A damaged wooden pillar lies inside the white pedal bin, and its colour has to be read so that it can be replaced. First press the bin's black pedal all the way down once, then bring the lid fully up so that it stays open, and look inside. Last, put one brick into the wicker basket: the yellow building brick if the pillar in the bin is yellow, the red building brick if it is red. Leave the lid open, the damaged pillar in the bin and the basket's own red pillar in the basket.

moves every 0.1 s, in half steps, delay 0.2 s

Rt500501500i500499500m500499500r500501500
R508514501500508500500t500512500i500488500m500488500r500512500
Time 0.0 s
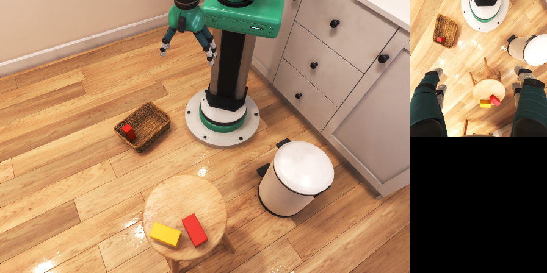C558 R489625398500600500597500474126t518426647i518574647m482574647r482426647e512508444

R521534500500520500500
R537560502501534498500t500511499i500489499m500489499r500511499
R549580503501546496500t500507499i500490499m500490499r500510499
R559596506503554499500t500506500i500489500m500489500r500511500
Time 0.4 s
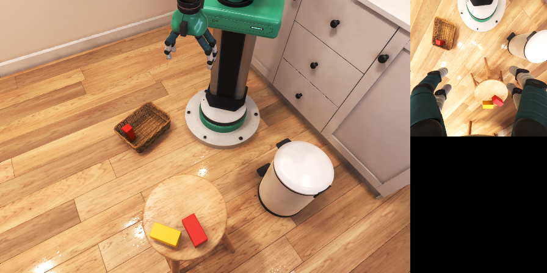C558 R493631398500600500593500462107t518438647i518561647m482561647r482439647e512509440

R564604510504558499500t500505500i500488500m500488500r500512500
R570608512504560499500t500505500i500488500m500488500r500512500
R572610511502560501500t500507500i500488500m500488500r500512500
R572610511501558503500t500508500i500488500m500488500r500512500
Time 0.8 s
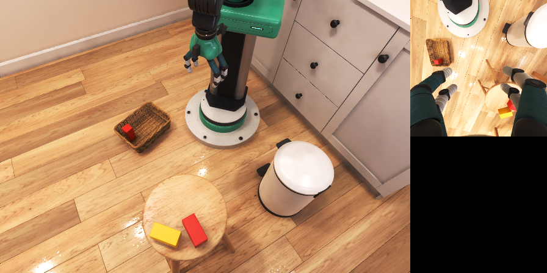C558 R505652400502600503571501429086t518446646i518548647m482548647r482452647e512518423

R570608510501556504500t500509500i500495500m500495500r500505500
R570610510498556506500t500509500i500495500m500495500r500505500
R570608510496554507500t500509500
R573610509492552506500t500499500i500497500r500503500
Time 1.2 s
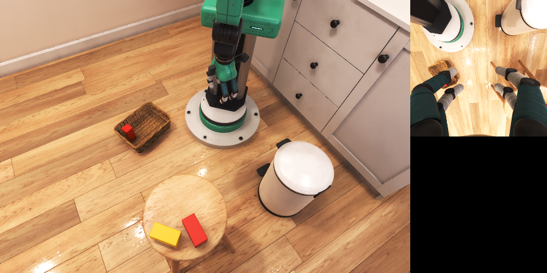C558 R518672402500600503542503409068t518455646i518539647m482539647r482461647e517531407

R571610508490548505500t500508499i500485497m500485497r500515497
R570610510487546502500t500504500i500499500m500499500r500501500
R570610512483546501500t500510499i500490498m500490498r500510498
R570610512480546498500t500501500i500507501m500507501r500493501
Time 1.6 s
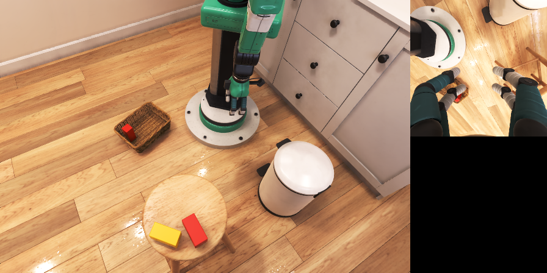C558 R534697404495600498504498400049t518463646i518529645m482529645r482471645e539561387

R570612510477546494500
R570612510474544489500t500497501
R568612510471544484500
R566610509469542479500
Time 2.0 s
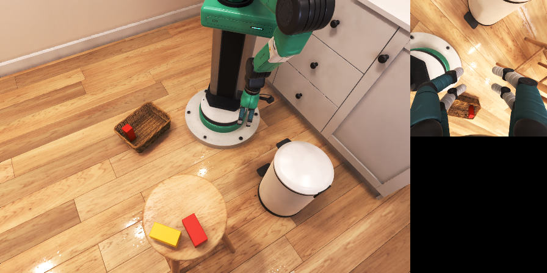C558 R546717406495599486476485404053t518465646i518534646m482534646r482466646e557582384

R565610508469542473500
R566612509467540464500
R566608509469538459500
R565602508471536453500
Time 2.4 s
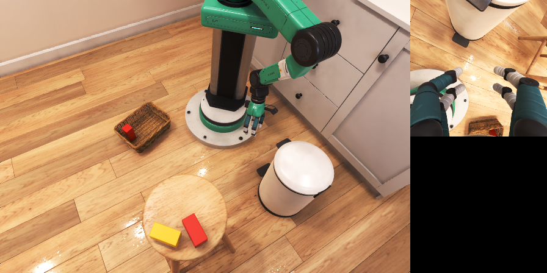C558 R560739407503594466446473420056t518464647i518536646m482536646r482464646e577612393

R558596508473534447500
R550586508476528446500
R541570509480520451500
R531552508484514459500
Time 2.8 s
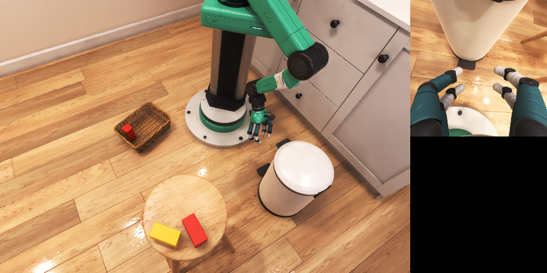C558 R573759409522581446421482441056t518464647i518536646m482536646r482464646e586641410

R522536505489510469500
R514522502494506481500
hold
R502502501499500497500
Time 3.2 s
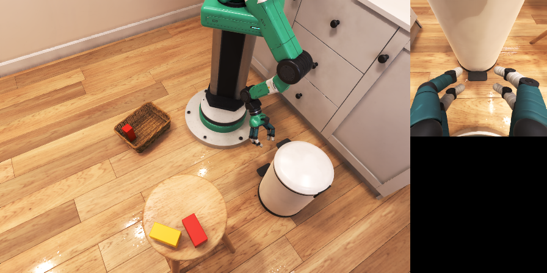C558 R579769410536568436413499450056t518464647i518536646m482536646r482464646e584659424

hold
hold
hold
R499510497e499508497
R500524500e499524497
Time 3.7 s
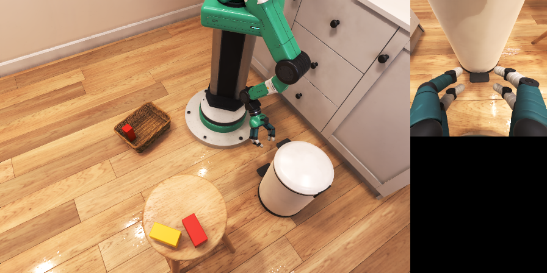C558 R580769410537567435413500451056t518464647i518536646m482536646r482464646e584661426

R500540500e498540499
R500552500e497550503
R500556500e495552503
R500550500e497548501
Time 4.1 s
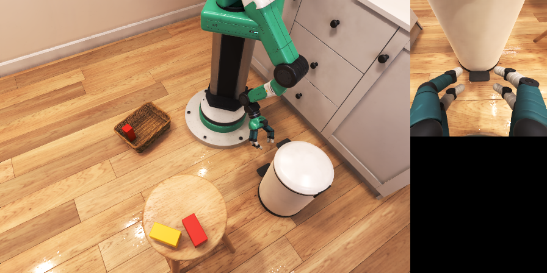C558 R580777410537567436413500450056t518464647i518536646m482536646r482464646e583668426

R500546500e500544500
R500544500e500544500
R500542500e501542498
R500542500e501542498
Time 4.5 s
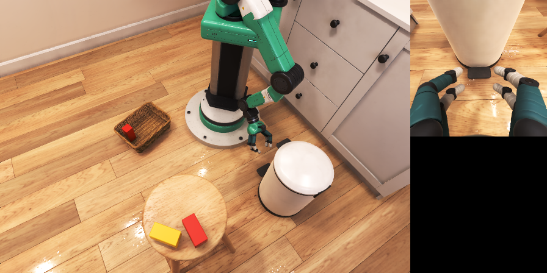C558 R580786410537567436413500450056t518464647i518536646m482536646r482464646e583676426

R500538500e503540497
R500526500e506530496
R500510500
hold
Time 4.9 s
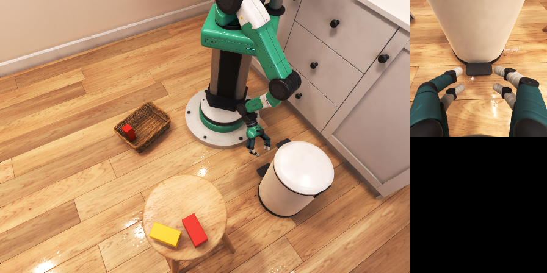C558 R580794410537567436413500450056t518464647i518536646m482536646r482464646e583686425

hold
hold
hold
R510512482496500499500t500504499i500497500m500497500r500503500
R521524461491500495500t500512499i500488500m500488500r500512500
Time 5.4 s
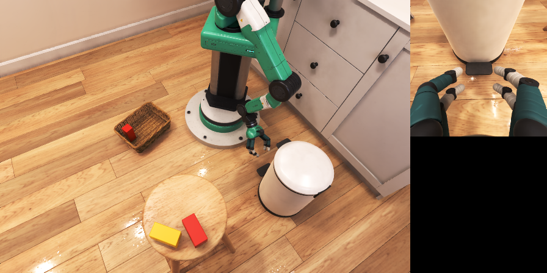C558 R580794410537567436413500450056t518464647i518536646m482536646r482464646e583686425

R532536441486500491500t500512500
R534544433484498491500t500511500i500488500m500488500r500512500
R529548444487498494500t500511500i500488500m500488500r500511500
R518548464493500496500t500511500i500489500m500489500r500511500
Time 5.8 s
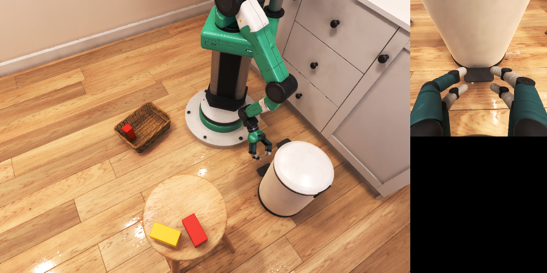C558 R584798403539562432413500451038t518473646i518527646m482528646r482473646e579690425

R507544483496500499500t500503500i500498500m500498500r500502500
R501536496t500508497i500487495m500487495r500513495
R500532500t500504500i500496500m500496500r500504500
R500530500t500503501i500497501
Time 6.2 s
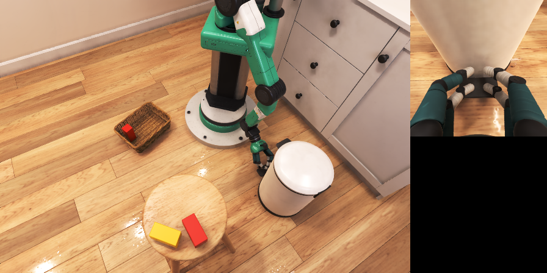C558 R588808394541556428413500450015t518485646i518516646m482516646r482484646e571698430

R499532502t500499501i500502502m500502502
R497542503t500510495i500485493m500487495r500513495
R497544503t500520490i500471484m500474487r500525487
R495540503t500519490i500473484m500473486r500526486
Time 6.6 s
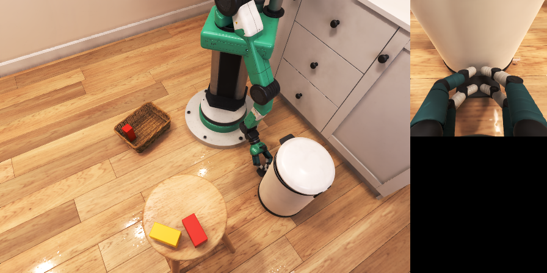C558 R588813394542555428413500450007t518488646i518512646m482510644r482490644e566704435

R494530506t500513494i500481490m500480491r500519491
Rt500510495i500484492m500484493r500516493
Rt500508496i500487494m500487494r500513494
Rt500495503i500507504m500507504r500494504
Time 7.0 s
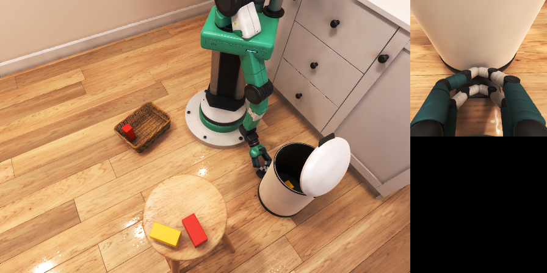C558 R588818394542555428413500450000t518494644i518504643m482505642r482495642e562708439

Ri500507503
R496502505
R496486505m500507504r500494504
R497470503m500507503r500493503
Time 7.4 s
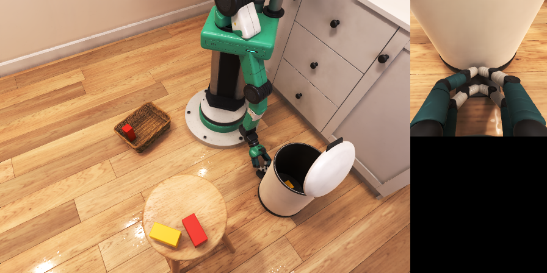C558 R588818394542555428413500450003t518490646i518509646m482506644r482494644e562707439

R500456500r500495502
R499446502499500497500m500503501
R501432504497500497500m500499500
R498414506495500496500r500500499
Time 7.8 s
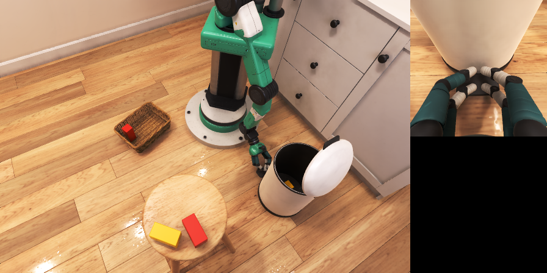C558 R588812395541556428413500450006t518489647i518511646m482513647r482487647e569700431

R496398505492500498500r500502499
R496390507491500495500
R498382508489500494500m500499499
R495382509489500494500r500501500
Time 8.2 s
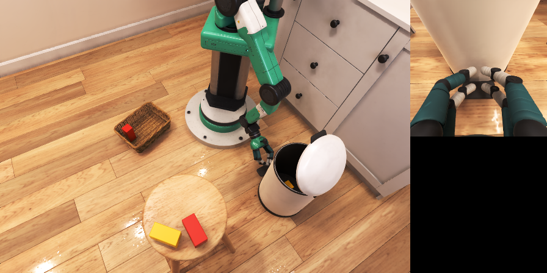C558 R587793396543553426413500450006t518489647i518511646m482512647r482487647e579688422

R496382507489500494500
R496388507489500494500r500501500
R498394506491500495500
R498412506491500495500
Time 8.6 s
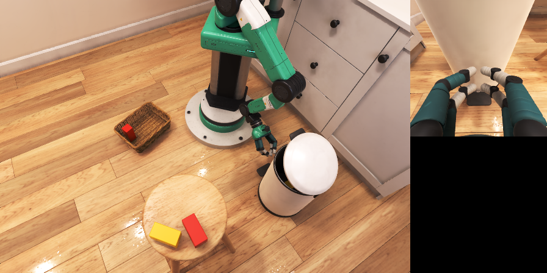C558 R586773397544547424414500450006t518489647i518511646m482511646r482488647e585678418

R499430502
R499458502495500496500
R500480500
hold
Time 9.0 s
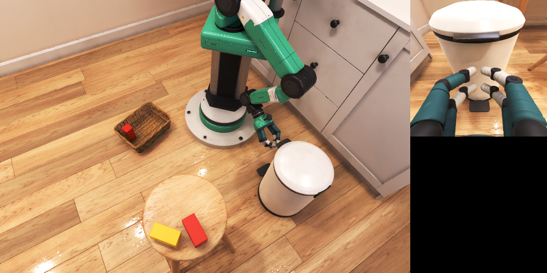C558 R586754398546542422414500450006t518489647i518511646m482511646r482489647e590668415

hold
hold
R509496484
R516490471
R516476471
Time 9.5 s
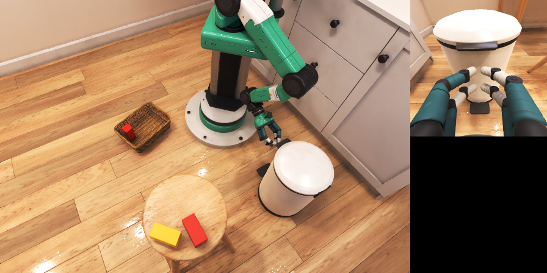C558 R586752398546541421414500450006t518489647i518511646m482511646r482489647e590667414

R507464483
R502454492
R501448498
R501438498500500500500
